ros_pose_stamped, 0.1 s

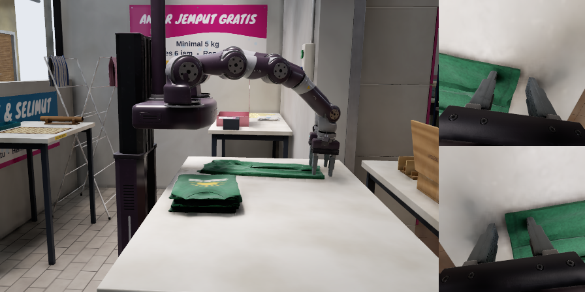R 556 15 26, -6 0 -100, -100 3 6, 50. L 566 165 27, -8 0 -100, 99 -7 -8, 50. Base. Camera 251 -1515 400, -5 98 -18, 100 6 1
right_pose: {position: {x: 0.5556, y: 0.0149, z: 0.0255}, orientation: {x: 0.696, y: -0.717, z: -0.020, w: 0.023}}
right_gripper: {position: 0.0497}
left_pose: {position: {x: 0.5665, y: 0.1648, z: 0.0274}, orientation: {x: -0.730, y: -0.683, z: 0.029, w: 0.030}}
left_gripper: {position: 0.0501}
base: {forward: 0.0000, left: 0.0000, turn_left: 0.000}

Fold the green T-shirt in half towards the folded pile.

right_pose: {position: {x: 0.5549, y: 0.0143, z: 0.0218}, orientation: {x: 0.696, y: -0.717, z: -0.020, w: 0.023}}
left_pose: {position: {x: 0.5657, y: 0.1645, z: 0.0243}, orientation: {x: -0.730, y: -0.683, z: 0.028, w: 0.029}}
base: {forward: 0.0001, left: 0.0000, turn_left: 0.000}
